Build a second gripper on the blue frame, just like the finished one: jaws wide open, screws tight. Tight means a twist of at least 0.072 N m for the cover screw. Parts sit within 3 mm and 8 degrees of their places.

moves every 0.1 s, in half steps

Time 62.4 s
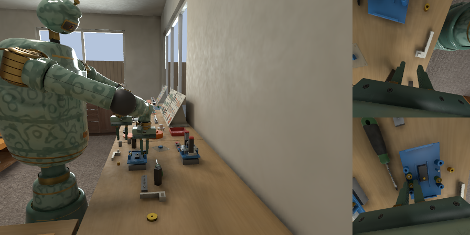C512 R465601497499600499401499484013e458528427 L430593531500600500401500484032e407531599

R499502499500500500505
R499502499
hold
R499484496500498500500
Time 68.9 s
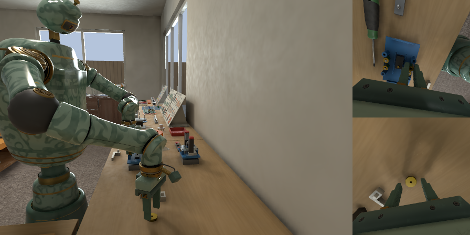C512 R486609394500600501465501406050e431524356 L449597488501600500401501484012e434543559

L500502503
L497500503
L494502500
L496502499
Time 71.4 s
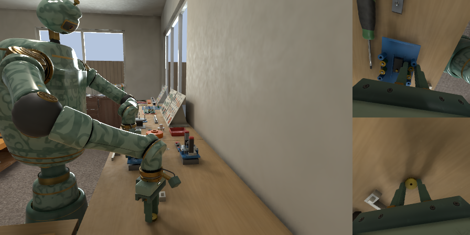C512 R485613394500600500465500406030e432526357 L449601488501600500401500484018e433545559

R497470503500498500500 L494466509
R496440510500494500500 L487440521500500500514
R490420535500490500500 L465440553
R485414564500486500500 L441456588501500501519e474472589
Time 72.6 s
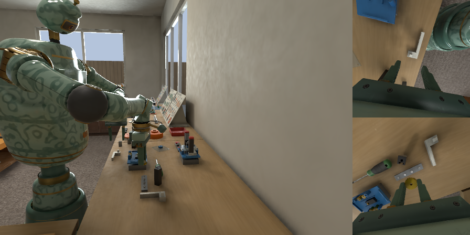C512 R469590448500600500494500400030e450523376 L423593528500600499401500484055e406534598

R465502623501484499500 L499500501
R463502626501482499500
R463500626503482500500
R464500622501484501500
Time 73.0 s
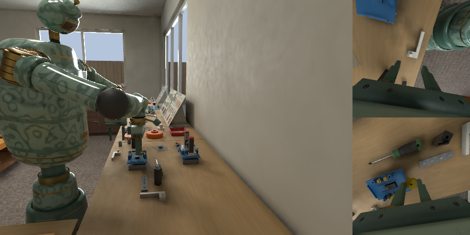C512 R461591475500600500507500400030e458526400 L423593528500600499401500484055e406534598

R470504611500486500500
R474510595501486499500
R482522561
R490530530503494500500
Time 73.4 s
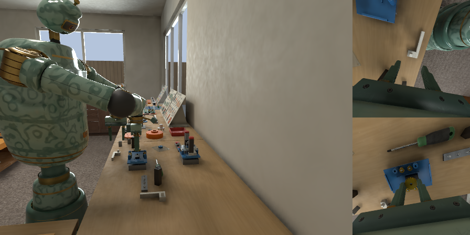C512 R456594492500600500515500401030e459528419 L423593528500600499401500484055e406534598

R494522509
R499508501
hold
hold
R500506500
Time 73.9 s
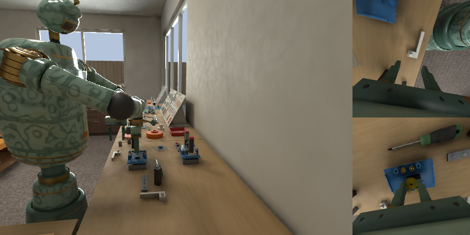C512 R456596492500600501516501401030e458531420 L423593528500600499401500484055e406534598

R500510503
R500510503499500499500
hold
R500502500
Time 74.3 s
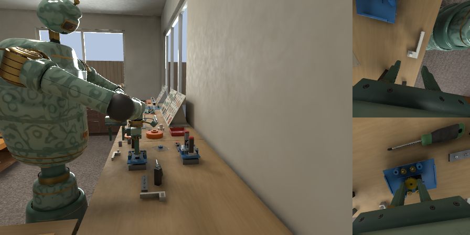C512 R456598493500600500516500401030e457532421 L423593528500600499401500484055e406534598

R499502499
R500502497
hold
R503500500
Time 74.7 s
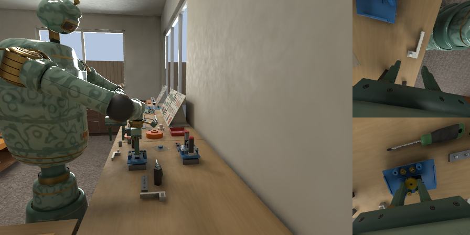C512 R456598493500600500516500401030e457532421 L423593528500600499401500484055e406534598

R503500503
R499500501
R496500501
R494500497
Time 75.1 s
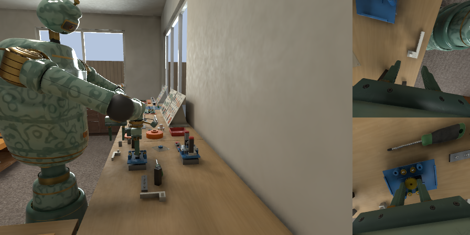C512 R456599493500600500516500401030e457532422 L423593528500600499401500484055e406534598

R496498496
R500500497
hold
hold
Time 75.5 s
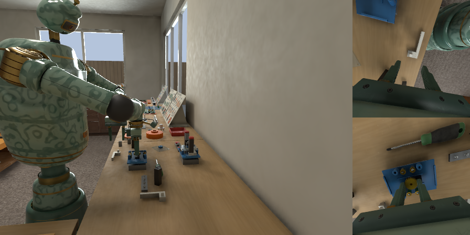C512 R456599493500600500516500401030e457532421 L423593528500600499401500484055e406534598

hold
hold
R500500500
R501502501
R500506503
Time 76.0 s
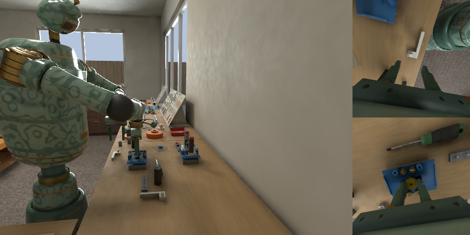C512 R456599493500600500516500401030e457532421 L423593528500600499401500484055e406534598

R500508500
R499508499
R500504497
R501502499
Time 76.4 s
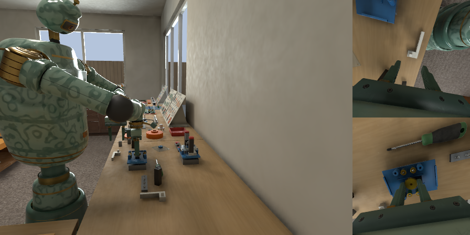C512 R456599493500600500516500401030e457532421 L423593528500600499401500484055e406534598

R501498499
R500494497
R499492499
hold
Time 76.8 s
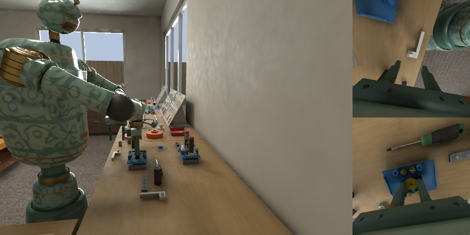C512 R456599493500600500516500401030e457532421 L423593528500600499401500484055e406534598

hold
hold
R500504500
R499506499500500500515
R499504499500500500512
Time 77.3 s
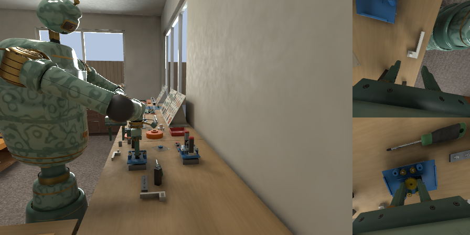C512 R456599493500600500516500401030e457532421 L423593528500600499401500484055e406534598

hold
hold
R500496500 L499502499
R504472493 L499514487
R510446479 L498528479
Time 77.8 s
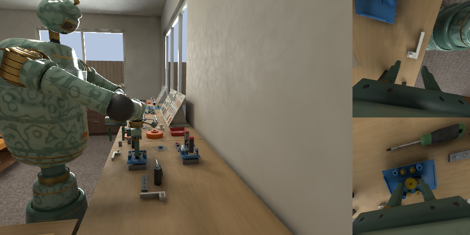C512 R457597492500600500516500401042e458531421 L423594527500600499401500484055e406535597

R524440448500500500504 L497540483
R539452415 L499542493
R552472391 L499528499
R557488379500502503504
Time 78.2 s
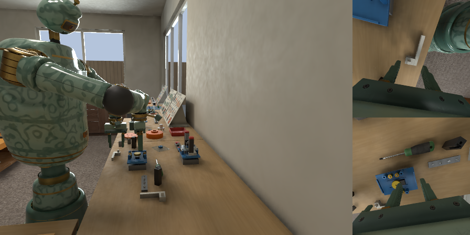C512 R464587476500600500516500401046e460524404 L423602525500600499401499484055e405540595

R557494379
R553496381500502500504
R549498379
R546502377
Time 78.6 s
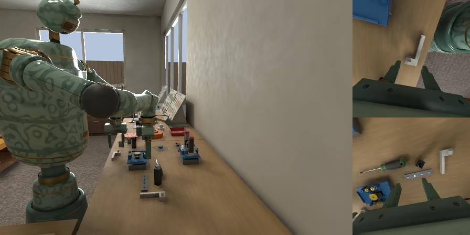C512 R476586451500600501515501401054e454522382 L423602525500600499401500484055e405540595

R547512378
R550526384
R547544401
R541558422499502499500
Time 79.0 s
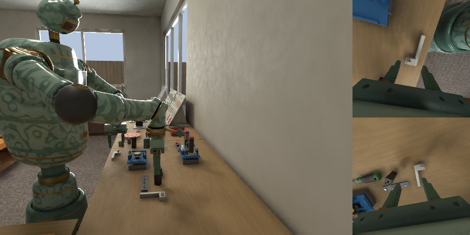C512 R487592427499600501515501401054e445522369 L423602525500600499401500484055e405540595

R527560453
R513554479
R504532496
hold
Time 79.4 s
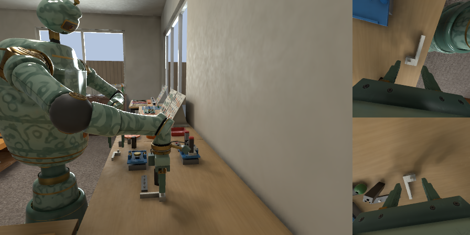C512 R491603420500600501514501401054e443527369 L423602525500600499401500484055e405540595

R499500501
hold
R499500501
hold
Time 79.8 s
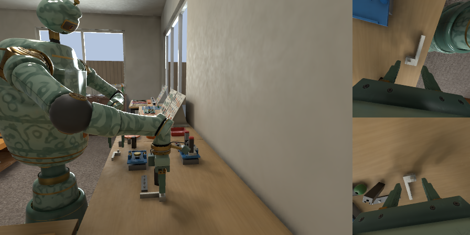C512 R491603420500600501514501401054e443527369 L423602525500600499401500484055e405540595

R500500503
hold
hold
R501498501
hold
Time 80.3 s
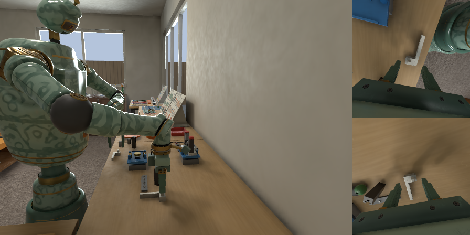C512 R491603421500600501514501401054e443527370 L423602525500600499401500484055e405540595

hold
L499518496501500499500
L496538493
L494546494
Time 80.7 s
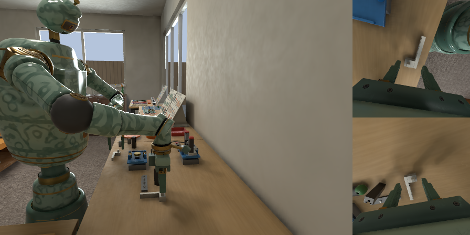C512 R491603421500600501514501401054e444527370 L423606524500600500401500484055e405542593

L497540497
L499526499
L501512499500500500470
hold
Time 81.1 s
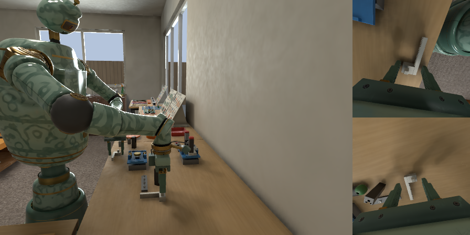C512 R491603421500600501514501401054e444527370 L422613524500600500401500484046e404545592

L500500500
hold
L500494500
L501470499
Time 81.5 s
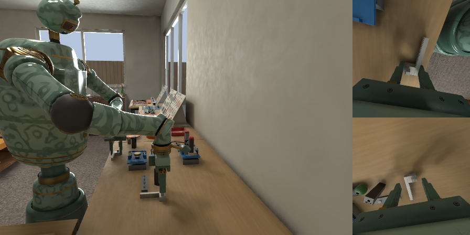C512 R491603421500600501514501401054e444527370 L423612524500600500401500484036e404545592

L507440496
L531416483
L558410467
L582428451
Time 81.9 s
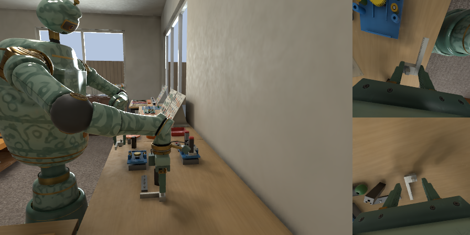C512 R491603421500600500514500401054e444527370 L431595519500600500401500484036e413539590

L597452439
L594478436
L584498443
R497500500 L558518461
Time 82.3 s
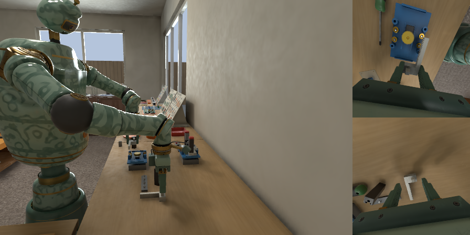C512 R491603421500600500514500401054e444527370 L450592507499600501401499484036e429536577

L532528479
L513522493
hold
R500498500
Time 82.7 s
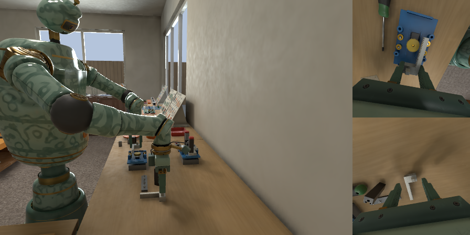C512 R491603421500600501514501401054e443527370 L453595505500600500401500484036e430539573

hold
L499502499
L499504499
L499508499499500499500
L499506499
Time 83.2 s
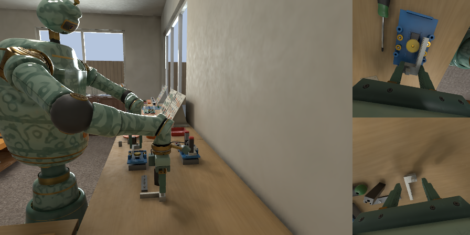C512 R491603421500600501514501401054e444527370 L453596505500600500401500484036e429540573

L499504499
L499504499
L497506500
L497504500
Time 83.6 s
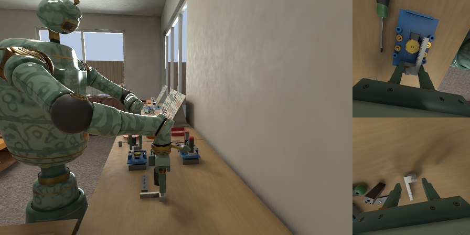C512 R491603421500600501514501401054e444527370 L453597505501600500401501484036e429540573

L499502501
hold
L503502503
hold
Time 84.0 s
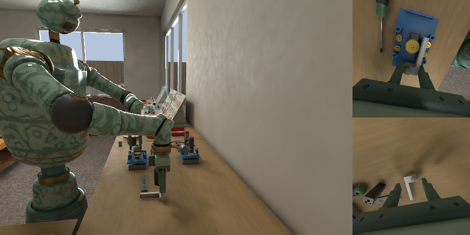C512 R491603421500600501514501401054e444527370 L453598505500600499401500484036e428541573

L501504501
L499502499501500499500
L497502500
L497500500
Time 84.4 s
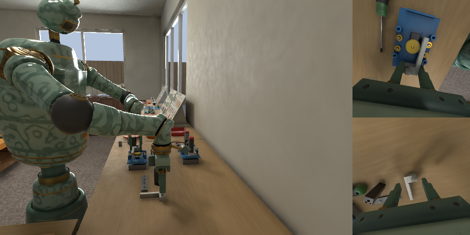C512 R491603421500600501514501401054e444527370 L453599505501600500401501484036e428541573

hold
hold
L497508500
L497518500
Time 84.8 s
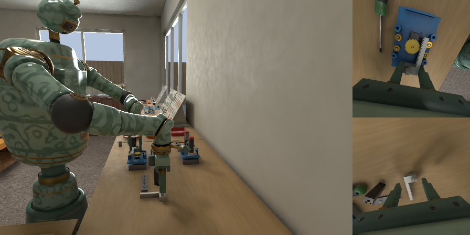C512 R491603421500600501514501401054e444527370 L453600505501600500401501484036e428541573

L497516500
L499510499e493512496
hold
hold
